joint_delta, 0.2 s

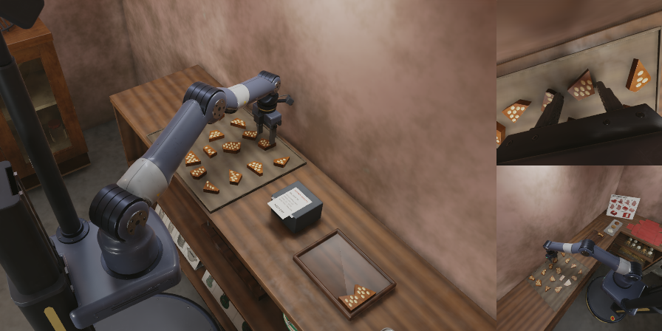R joints -26 76 28 0 76 20, 656 292 53, -1 -1 -100, 10 -99 1, 62. Torso joints 497. Base. Camera -22 -787 1130, 35 63 -69, 87 -49 0

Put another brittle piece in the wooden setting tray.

R500504498500497500500 B500500500
